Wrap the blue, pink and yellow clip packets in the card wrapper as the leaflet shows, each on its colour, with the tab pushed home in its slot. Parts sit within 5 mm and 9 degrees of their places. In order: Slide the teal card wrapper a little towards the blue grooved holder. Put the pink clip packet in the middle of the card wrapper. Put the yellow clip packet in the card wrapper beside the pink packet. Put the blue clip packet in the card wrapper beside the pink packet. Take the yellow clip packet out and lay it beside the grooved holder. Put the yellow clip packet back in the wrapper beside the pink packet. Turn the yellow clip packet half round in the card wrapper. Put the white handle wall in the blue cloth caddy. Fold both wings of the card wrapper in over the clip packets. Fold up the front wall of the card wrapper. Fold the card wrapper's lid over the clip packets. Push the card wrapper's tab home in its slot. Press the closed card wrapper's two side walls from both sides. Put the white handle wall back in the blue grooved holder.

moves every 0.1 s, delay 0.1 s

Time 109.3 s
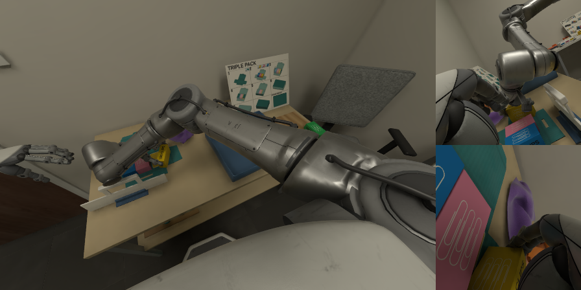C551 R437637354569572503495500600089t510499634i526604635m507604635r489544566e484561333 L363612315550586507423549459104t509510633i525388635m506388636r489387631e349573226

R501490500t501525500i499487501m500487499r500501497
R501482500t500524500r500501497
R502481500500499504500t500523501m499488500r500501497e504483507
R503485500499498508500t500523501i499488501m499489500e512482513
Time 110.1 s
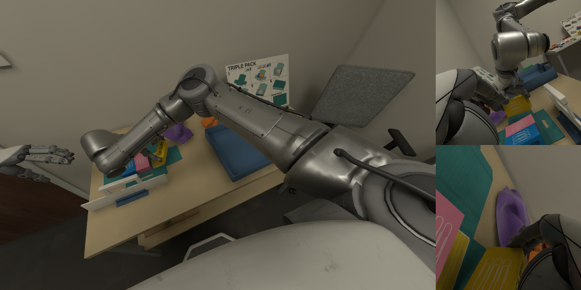C551 R437630354553585504489502599089t510499634i526604635m507604635r489546560e496551344 L363613315550586507423549459104t509510633i525388635m506388636r489387631e349574226

R504494501497496517500t500521501e532496520
R504494501497496518500t500521501e533498519
R505496501496496518500t501521501e533502518
R504496501496496517500t501521501
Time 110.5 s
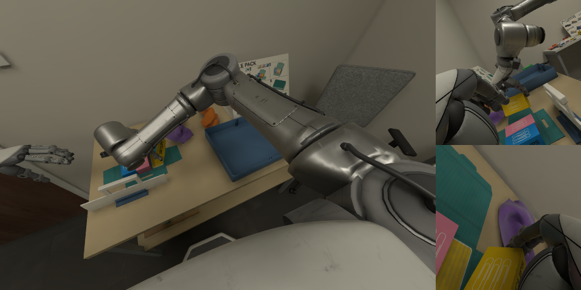C551 R437627355526597502482502598089t510499634i526604635m507604635r489547560e510548353 L363611314550586507423549459104t509510633i525388635m506388636r489387631e349573226

R504496501497496517500t501521501
R503498501497496518500t501521501
R503500502496496518500t501521501
R503501502495496517500t501521501
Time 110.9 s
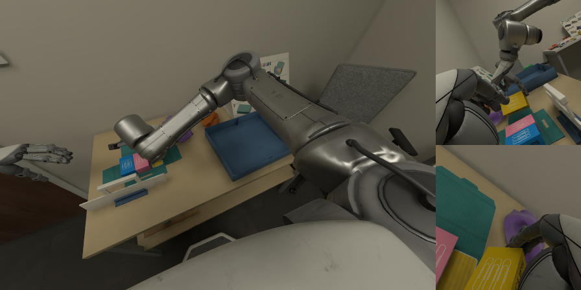C551 R436627355504600499476501597089t510499634i526603635m507604635r489547560e525552358 L363611314550586507423549459104t509510633i525388635m506388636r489387631e349572226

R502502502494495517500t501521501m499490500e534516507
R501503502494495517500t501521501e534518505
R501504502494496517500t501521501e534522503
R501506502493496517500t501521501i500490501e534526500
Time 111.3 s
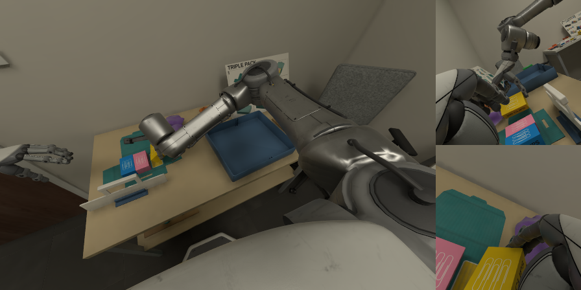C551 R435629355480598491469503595089t510499634i526604635m506604635r489547560e539560360 L362612314550586507423549459104t509510633i525388635m506388636r489387631e349573226

R501507502493496518500t501521501e534529498
R501508502493496518500t501521501
R500509501494495517500t501521501
R499508502494495517500t501521501
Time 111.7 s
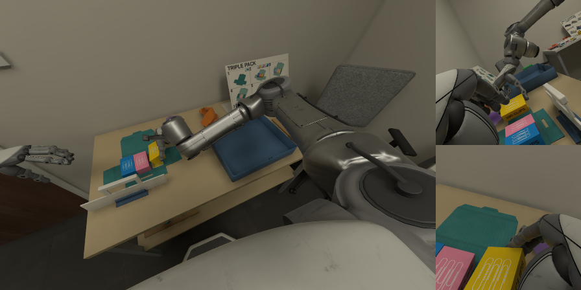C551 R433632355456587478461503592089t510499634i526604635m506604635r489547560e553573359 L362612314550586507423549459104t509510633i525388635m506388636r489387631e349573226

R500509502493496517500t501521501
R500509502493496517500t500521501
R500507502495497515500t500521501e517531487
R500506502496498511500t500521501e511523489
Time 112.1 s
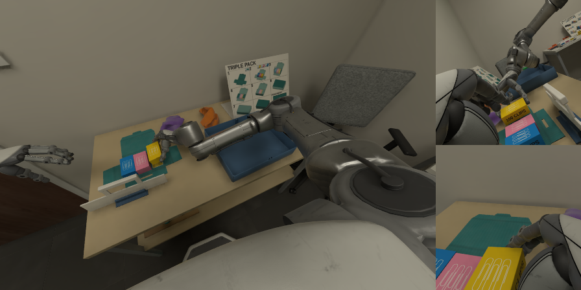C551 R431635356441574469455502589089t510499634i526604635m506604635r489547560e562586354 L362612314550586507423549459104t509510633i525388635m506388636r489387631e349573226

R501503501498499506500t500521501
Rt500521501
R501499500t500521501
Rt500521501m500490500
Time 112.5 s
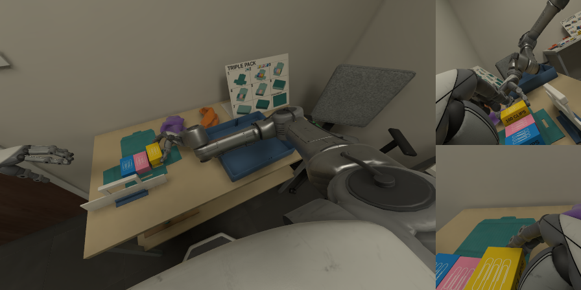C551 R431636356436569466454501589089t510499634i526604635m506604635r489547560e564590352 L362612314550586507423549459104t509510633i525388635m506388636r489387631e349573226

R501500499t500521501
R500505499t500521501
R499510498t500521501
R498512497500501500500t500521501
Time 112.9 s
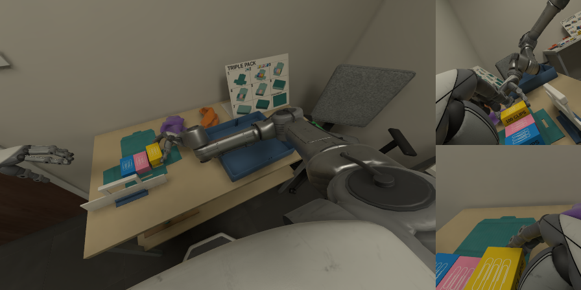C551 R431638356436569466454501589089t510499634i526604635m507604635r489547560e563592351 L362612314550586507423549459104t509510633i525388635m506388636r489387631e349573226

R498510497t500521501
R498508497t501521501
R499506498t501521501
Rt501521501
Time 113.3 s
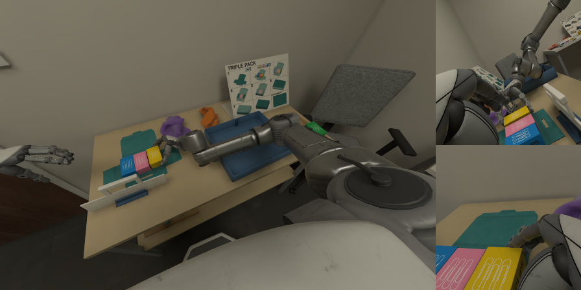C551 R429642355436569467455501589089t510499634i526604635m507604635r489547560e562596349 L362612314550586507423549459104t509510633i525388635m506388636r489387631e349573226

Rt501521501
R501499499t501521501
Rt501521501
Rt499497501i499496502m500508500
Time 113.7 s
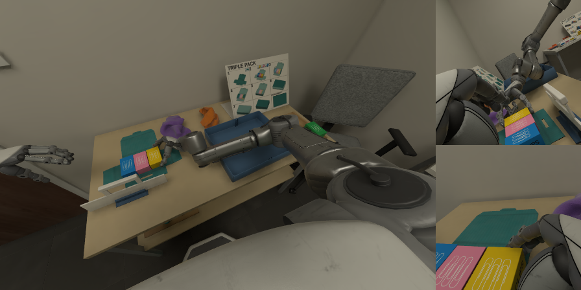C551 R429643355436569467455501589089t510499634i526604635m507604635r489547560e562596349 L362612314550586507423549459104t509510633i525388635m506388636r489387631e349573226

Rt499493499i500512497m500513498
Rt499494499i500513496m499513498
Rt499490497i500513496m499513497
Rt499491497i500506498m500507499
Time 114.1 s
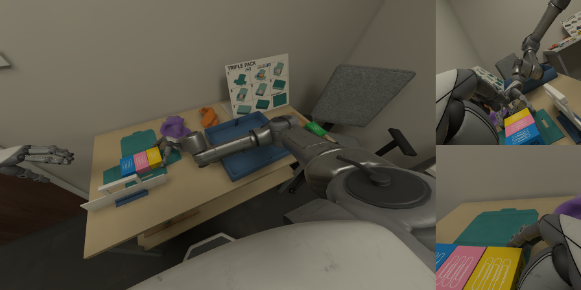C551 R429643355436569467455501589104t509492633i526615632m506617634r489547560e562596349 L362612314550586507423549459104t509510633i525388635m506388636r489387631e349573226

Rt499493497i500501500m500504500
Rt500497499i500500501m500502501
Rt500500501m500503501
Ri500503499m500503500
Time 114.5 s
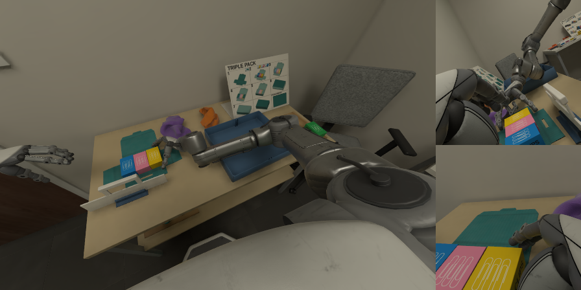C551 R429643355436569467455501589104t508483630i526620632m506624633r489547560e562596349 L362612314550586507423549459104t509510633i525388635m506388636r489387631e349573226

Rt500501500i500504498
hold
hold
R507491503
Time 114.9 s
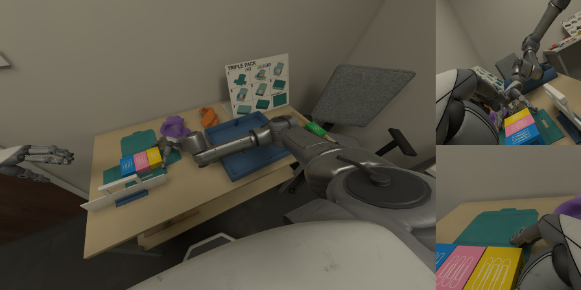C551 R429643355436569467455501589104t508484631i526620632m506626633r489547560e562596349 L362612314550586507423549459104t509510633i525388635m506388636r489387631e349573226

R513482506500499500500
R512480505502496498500
R507484502504493496500e499466516
R501487500506489494500
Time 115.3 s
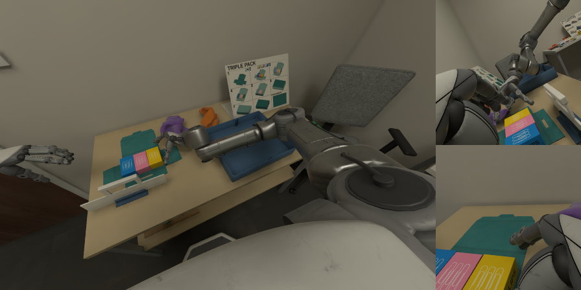C551 R433635357441573465449499586104t508484631i526621632m506626633r489547560e565586353 L362612314550586507423549459104t509510633i525388635m506388636r489387631e349573226

R498490498508487492500
R497490498509486491500
R497490497508485491500
R496490497508485491500
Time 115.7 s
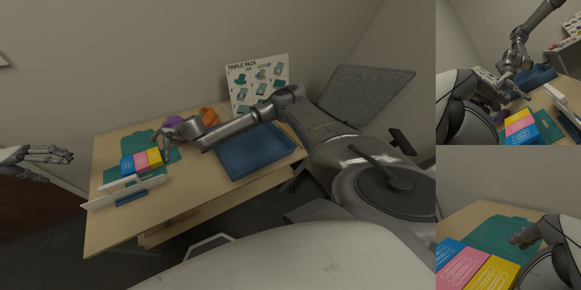C551 R432633356456582464434497575104t508484631i526621632m506626633r489547560e558568360 L362612314550586507423549459104t509510633i525388635m506388636r489387631e349573226

R496490496509485491500
R496490496509486491500
R497490496509486491500
R497491496508486491500
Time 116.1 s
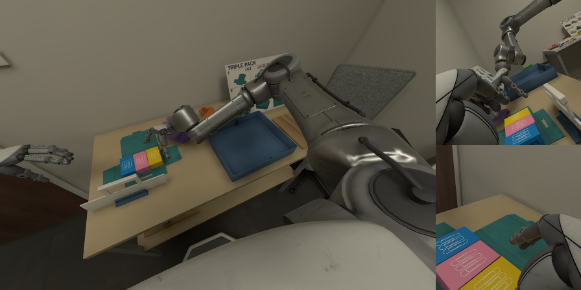C551 R431629354474591468419498559104t508484631i526621631m506626633r489547560e547549362 L362612314550586507423549459104t509510633i525388635m506388636r489387631e349573226

R497492497508485491500
R498494498508484494500
R499495498507483498500
R500497498507483500500
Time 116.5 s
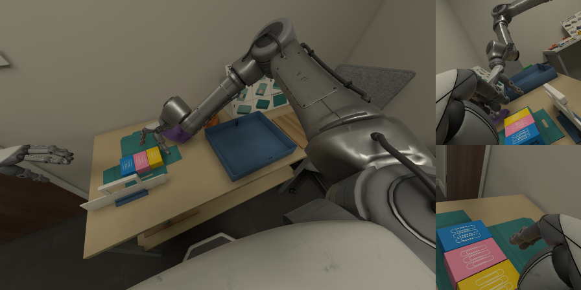C551 R430628354489596474407499538104t508484631i526621631m506626633r489547560e537533360 L363612314550586507423549459104t509510633i525388635m506388636r489387631e349573226

R500497498506483500500
R500498498506482500500
R499497497506482500500
R500497498506482500500
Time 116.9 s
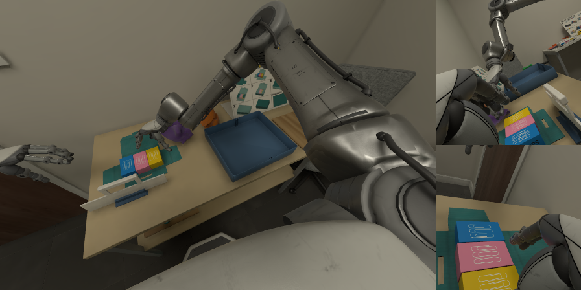C551 R429627353494598481401497512104t508484631i526621631m506626633r489547560e530526357 L362612314550586507423549459104t509510633i525388635m506388636r489387631e349573226

R500498498506482500500
R501499498506483500500
R500498498506483500500e483495494
R500499498506482500500e483496494
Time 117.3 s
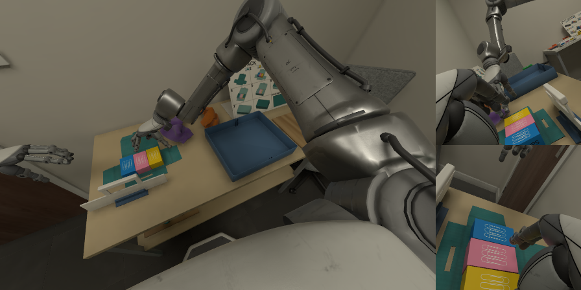C551 R429627353498599489401497486104t508484631i526621631m506626633r489547560e524522355 L363612314550586507423549459104t509510633i525388635m506388636r489387631e349573226

R500499498506482499500e483497494
R501499498506483499500e484498494
R500499498506483500500e485499493
R500499499504482501500
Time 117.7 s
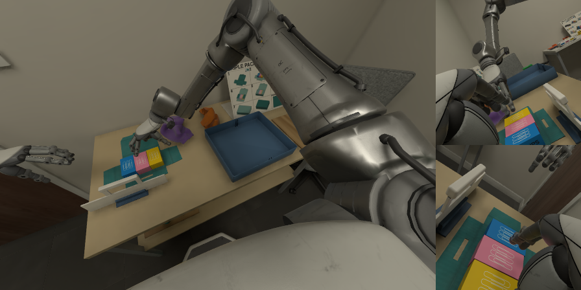C551 R429627352500600499408500461104t508484631i526621631m506626633r489547560e518521352 L363612314550586507423549459104t509510633i525388635m506388636r489387631e349573226

R500498499502481500500
R500498499501482500500
R500500499500482500500e486513498
R500500499500481500500e488518500
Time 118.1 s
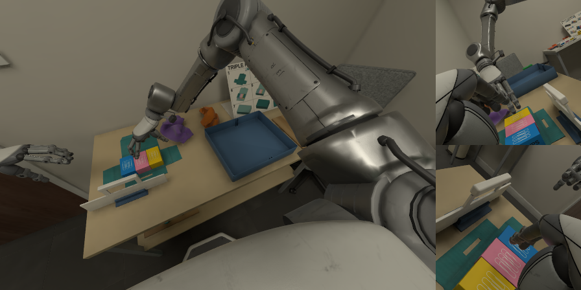C551 R429626352500600501422500437104t508484631i526621631m506626633r489547560e514523351 L363612314550586507423549459104t509510633i525388635m506388636r489387631e349573226

R500500500500481500500e489521500
R500501500500482500500
R500500500500482499500
R499500499500482499500
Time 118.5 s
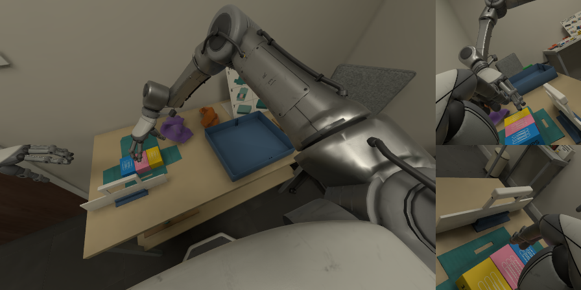C551 R428627352500600501443501418104t508484631i526622631m506626633r489547560e509529350 L363612314550586507423549459104t509510633i525388635m506388636r489387631e349573226

R500501498500482500500
R500501499500481500500
R500500499500481500500
R500500499500481500500
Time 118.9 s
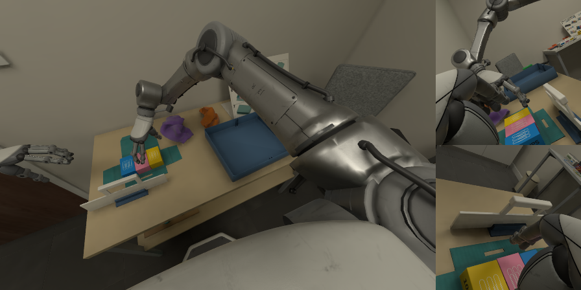C551 R428627351499600501468500405104t508484631i526622631m506626633r489547560e502535347 L363612314550586507423549459104t509510633i525388635m506388636r489387631e349573226

R500501499500482499500
R500501499500482499500
R500501499500481500500
R501502499501481500500
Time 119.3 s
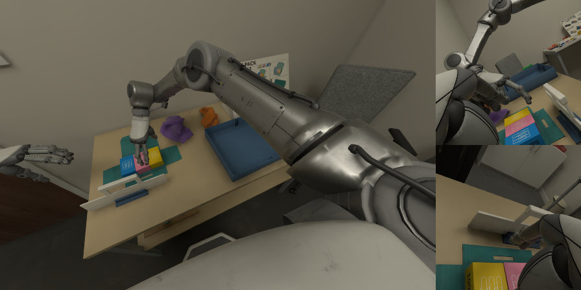C551 R428628351499600500495500400104t508484631i526622631m506626633r489547560e495542344 L363612314550586507423549459104t509510633i525388635m506388636r489387631e349573226

R501502499501481500500
R500501499501482500500
R501502499500482499500
R501501499500482499500
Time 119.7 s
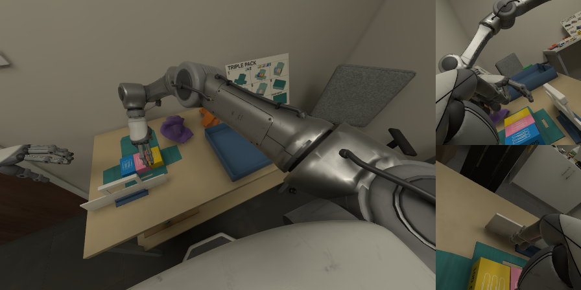C551 R427629352499600500522500403104t508484631i526622631m506626633r489547560e488551338 L363612314550586507423549459104t509510633i525388635m506388636r489387631e349573226

R501501498501482500500
R502501497501485500500e486539479
R504500496501489500500e490541480
R505499495501494500500e494528487
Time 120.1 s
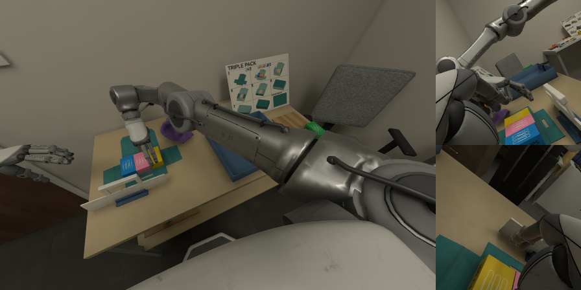C551 R427630352499600500544501410104t508484631i526622631m506626633r489547560e483566330 L363613314550586507423549459104t509510633i525388635m506388636r489387631e349573226

Re499510497
hold
hold
R504498497500500500500
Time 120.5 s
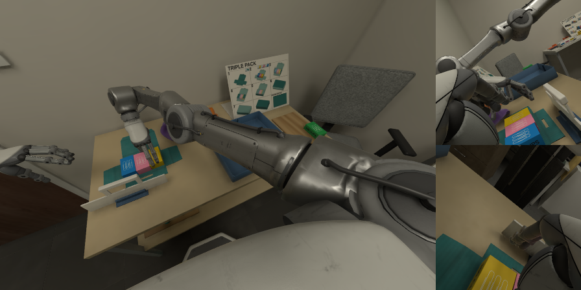C551 R427630352499600500545501411104t508484631i526622631m506626633r489547560e482569329 L363613314550586507423549459104t509510633i525388635m506388636r489387631e349573226

Re501501501
hold
hold
R504501498499500503500
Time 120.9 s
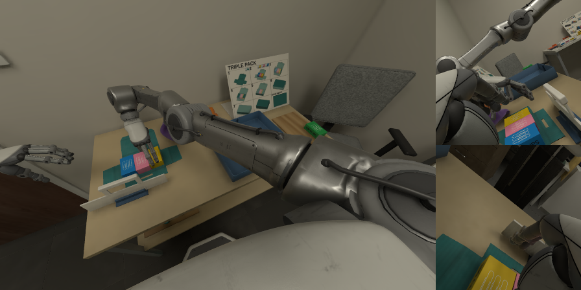C551 R427630352499600500545501411104t508484631i526622631m506626633r489547560e483569329 L363612314550586507423549459104t509510633i525388635m506388636r489387631e349573226

R504503498498500504500e500511495
R507506500497500504500e503497504
R507506500496500507500e518473528
R507504498495500510500e529471536
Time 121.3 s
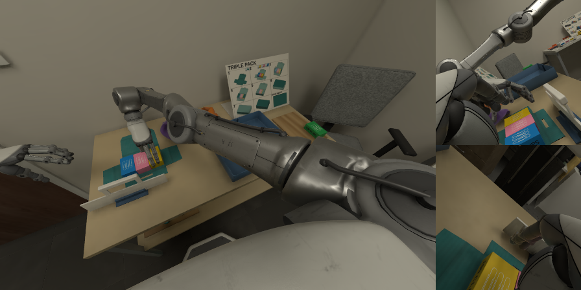C551 R428633352490599495545500411104t508484631i526622631m506626633r489547560e486567333 L363612315550586507423549459104t509510633i525388635m506388636r489387631e349573226

R506504497496500511500e524488525
R505510498496500508500e513507508
R504515498497500506500e505515501
R503517498498500505500
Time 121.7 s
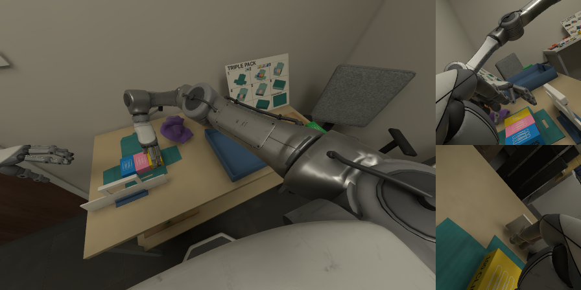C551 R428638352479597490545501411104t508484631i526622631m506626633r489547560e494565340 L363612314550586507423549459104t509510633i525388635m506388636r489387631e349573226

R503512499
R504506499
hold
hold
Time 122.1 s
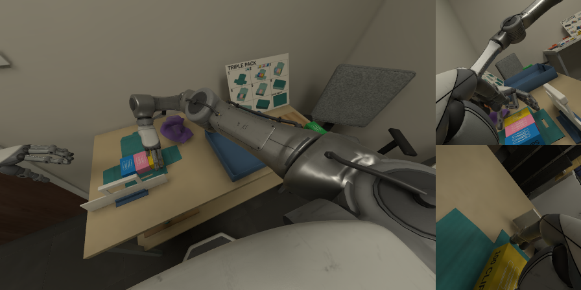C551 R428641352478597489545501411104t508484631i526622631m506626633r489547560e494567340 L363612314550586507423549459104t509510633i525388635m506388636r489387631e349573226

hold
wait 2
R504498497
hold
hold
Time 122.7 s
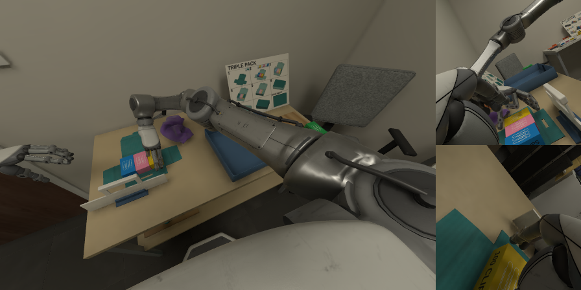C551 R428641351478597489545501411104t508484631i526622631m506626633r489547560e495566341 L363612314550586507423549459104t509510633i525388635m506388636r489387631e349573226

hold
Rt501508503i500489504m501484502r500497511
Rt502511503i500485504m501481502
Rt502513503i500485503m500482502
Rt501507501i500497500m500488500
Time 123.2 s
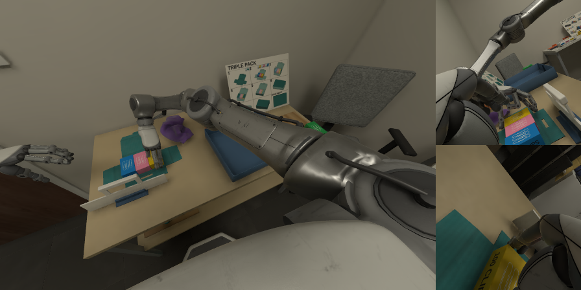C551 R428641351478597489545501411103t509490632i526608636m507610635r489543570e495566341 L363612314550586507423549459104t509510633i525388635m506388636r489387631e349573226

Rt500511504m500498501
Rt499508503i500503500m500502500r500500498
Rt499510503i500498501m500498500r500500497
Rt499508502i499494502m500495500r500500497
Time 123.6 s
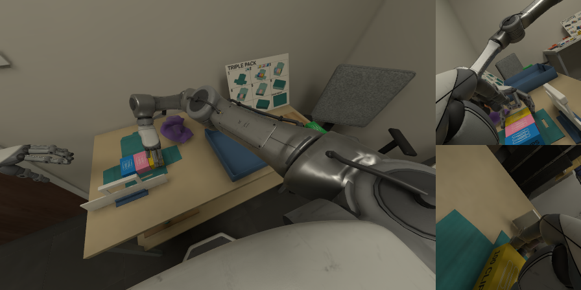C551 R428641352478597490545501411095t510496635i526609636m507606636r489544569e495566341 L363612314550586507423549459104t509510633i525388635m506388636r489387631e349573226

Rt499508501i499492502m500494500r500501497
Rt498509501i500492501
Rt498511501m500495500r500501498
R502499499500500501500t498513501i500492501m500494500
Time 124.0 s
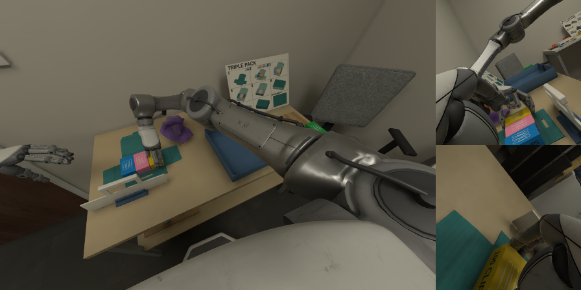C551 R428641351478597489545500411092t510497635i526605636m507604636r489545566e495566341 L363612314550586507423549459104t509510633i525388635m506388636r489387631e349573226

Rt498514501m500492500r500500499
Rt498515501i499492501m500491500r500500499
Rt498516501i499490501m500490500
Rt498518501m500489500r500500499
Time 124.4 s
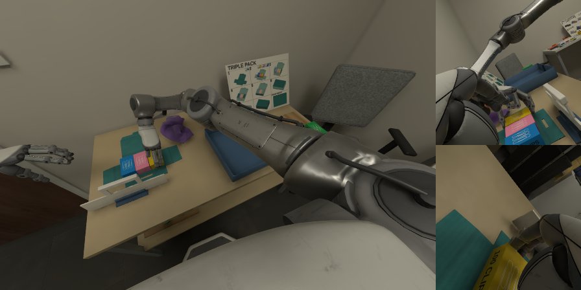C551 R428641351477597489545500411089t510498635i525604636m507604636r489545565e495566341 L363612314550586507423549459104t509510633i525388635m506388636r489387631e349573226

R502497499t498519501
R503489499t498521501i500490502m500489500r500501499
R504480499t497522501m499488500r500501499
R506474500500503499500t497523501i500489502r500501499
R508475500500506499500t497524500i499488501m499487499r500500499
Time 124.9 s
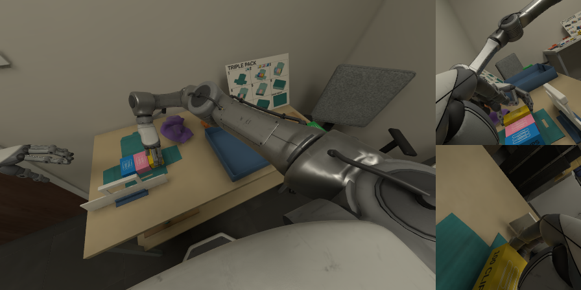C551 R429636352477597490545501410089t510498635i526604636m507603636r489546563e498561344 L363612314550586507423549459104t509510633i525388635m506388636r489387631e349573226

R506484499t497525500i499487501r500500499
R504494499t497527500m500486499r500500499
R502498499500500500500t497529500i499487501r500500499
Rt497530500m500486499r500501499
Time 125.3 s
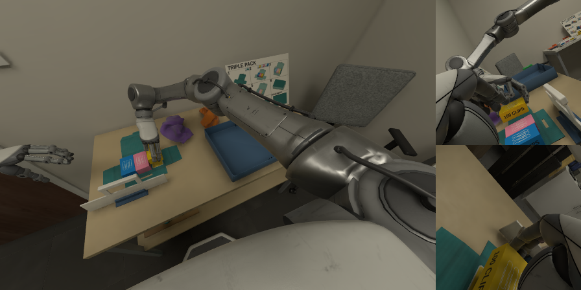C551 R430630352478597491540501408088t510498634i526603636m507603635r489546562e501557347 L363612314550586507423549459104t509510633i525388635m506388636r489387631e349573226

Rt497531500i499486502m499485500r500501499
Rt497531500
Rt497531500r500500499e494500497
Rt497531500e491495496
